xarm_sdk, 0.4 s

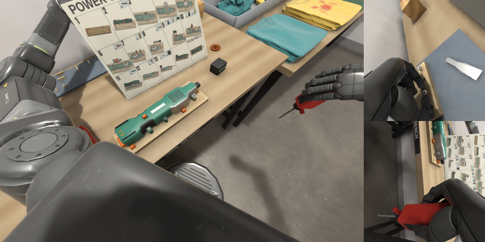R 470 -209 98, 42 17 -89, -37 93 0, 30, tips 15 24 124, 20 69 125, 5 69 125, -12 69 122, -27 64 109. L 539 620 21, 13 11 -99, -92 39 -7, 6, tips 17 -32 106, 18 -63 107, 6 -44 74, -10 -40 65, -21 -39 59. Base. Head 26 57. Camera 119 31 406, 37 23 -90, 43 -90 -6
right.set_servo_cartesian([470.2, -209.0, 98.3, -179.9, 26.9, -158.1])
right.set_gripper_position(262)
right.move_thumb(15.0, 24.5, 124.0)
right.move_index(20.3, 68.5, 125.4)
right.move_middle(5.1, 69.4, 125.5)
right.move_ring(-12.3, 69.0, 121.8)
right.move_little(-27.1, 63.6, 109.4)
left.set_servo_cartesian([539.4, 620.0, 21.5, -175.9, 8.9, -112.6])
left.set_gripper_position(55)
left.move_thumb(17.4, -32.0, 106.2)
left.move_index(17.9, -62.6, 107.4)
left.move_middle(6.4, -43.7, 74.3)
left.move_ring(-9.7, -40.2, 65.5)
left.move_little(-21.0, -39.1, 59.2)
base.move(0.0, 0.0, 0.0)
head.move(25.8, 57.3)

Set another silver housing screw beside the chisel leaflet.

right.set_servo_cartesian([469.9, -209.0, 99.3, -179.9, 27.0, -158.1])
right.set_gripper_position(131)
right.move_thumb(18.1, 60.5, 110.0)
right.move_index(19.6, 46.6, 117.8)
right.move_middle(5.1, 56.7, 120.5)
right.move_ring(-11.9, 66.3, 121.5)
right.move_little(-26.0, 62.8, 109.2)
left.set_servo_cartesian([541.3, 619.4, 16.6, -175.8, 8.9, -112.6])
left.set_gripper_position(54)
left.move_index(17.6, -61.9, 107.4)
left.move_middle(6.4, -44.0, 73.9)
left.move_ring(-9.7, -40.1, 65.0)
left.move_little(-21.0, -39.4, 58.6)
base.move(0.1, -0.1, 0.0)
